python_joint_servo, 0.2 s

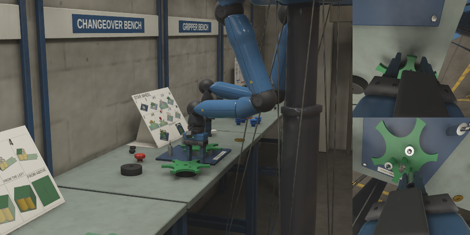R joints -40 3 99 0 -103 -21, 367 24 106, -1 0 -100, 87 -48 -1, 19. L joints 8 -31 116 0 -85 -84, 238 239 38, 0 0 -100, -97 -24 0, 53. Torso joints 791. Base. Camera -1119 1676 571, 71 -69 -17, -70 -71 -1
right.servo_j([-0.693, 0.057, 1.735, 0.004, -1.798, -0.370])
right.gripper.move(0.019)
left.servo_j([0.141, -0.538, 2.025, -0.002, -1.487, -1.466])
left.gripper.move(0.053)
torso.move(0.791)
base.move(0.000, 0.000, 0.000)

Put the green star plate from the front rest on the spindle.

right.servo_j([-0.698, 0.046, 1.677, -0.004, -1.719, -0.367])
right.gripper.move(0.001)
left.servo_j([0.144, -0.537, 2.016, -0.002, -1.479, -1.469])
left.gripper.move(0.013)
